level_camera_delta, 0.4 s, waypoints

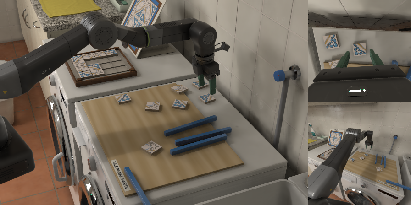R 190 870 1476, 12 99 7, 49 0 -87, 62. Base. Camera 928, -1 54 84, 100 1 0

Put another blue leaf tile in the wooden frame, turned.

R502534502 B500500500
